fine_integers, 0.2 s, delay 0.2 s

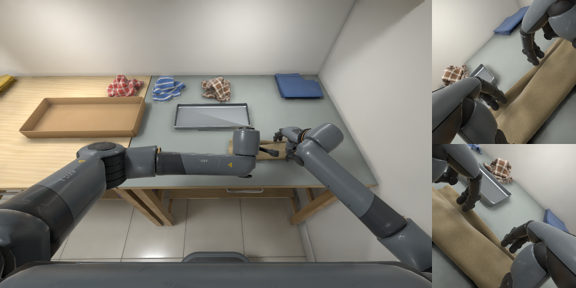R 530 -263 32, 1 0 -100, 98 19 1, 78, tips 16 -1 124, 28 94 125, 6 94 125, -13 40 67. L 522 -118 32, 0 0 -100, -98 19 0, 72, tips 16 -3 124, 28 -91 125, 6 -91 124, -13 -40 67. Base. Head 0 54. Camera 123 0 629, 58 0 -81, 0 -100 0
52966,-26326,3230,19935,24191,29,7839,1632,-69,12382,2790,9422,12503,560,9417,12464,-1310,4020,6657,52208,-11791,3198,-19952,24186,4,7182,1636,-280,12358,2761,-9109,12474,560,-9114,12438,-1311,-4038,6690,0,0,0,0,9494

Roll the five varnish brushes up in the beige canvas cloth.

52940,-26368,1983,19919,24166,74,7860,1647,-67,12385,2816,9443,12500,560,9409,12455,-1311,4019,6628,52244,-11775,2002,-19940,24160,-44,7216,1649,-304,12356,2801,-9166,12468,560,-9138,12439,-1329,-4094,6636,-13,-1,-2,-4,9498
